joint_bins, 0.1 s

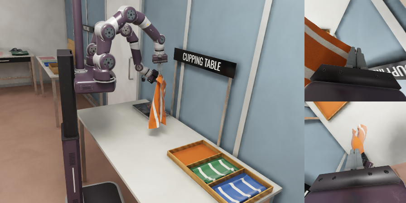R joints -14 3 39 85 0 44 -66, 457 -87 507, 13 3 -99, -98 17 -13, 2. L joints -17 20 58 88 -1 -43 -44, 543 41 386, 80 -25 -54, 58 57 59, 6. Torso joints 991. Base. Camera -159 -1498 885, 35 87 -36, 93 -35 6

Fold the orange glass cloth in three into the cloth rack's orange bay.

125 129 128 128 128 128 134 0 130 126 124 130 131 139 115 5 128 128 128 128
